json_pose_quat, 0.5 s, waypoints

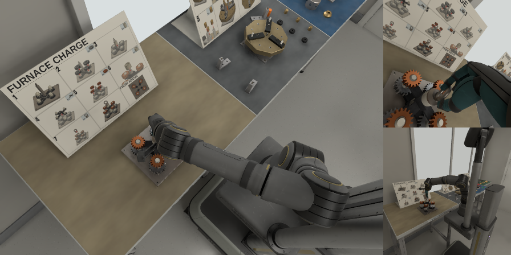R 423 224 161, 0 0 -100, 89 -47 0, 10, tips 5 20 104, 15 49 105, 5 36 62. Base. Camera 192 428 912, 21 -36 -91, -73 -68 10
{"arm": {"position": [0.423, 0.224, 0.161], "rotation": [0.001, -0.856, -0.517, -0.002], "gripper": 0.010, "thumb": [0.005, 0.020, 0.104], "index": [0.015, 0.049, 0.105], "middle": [0.005, 0.036, 0.062]}, "base": [0.000, 0.000, 0.000]}

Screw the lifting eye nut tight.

{"arm": {"position": [0.423, 0.226, 0.161], "rotation": [0.000, -0.854, -0.520, -0.003], "gripper": 0.000, "thumb": [0.013, 0.027, 0.104], "index": [0.013, 0.050, 0.105], "middle": [0.005, 0.037, 0.061]}}
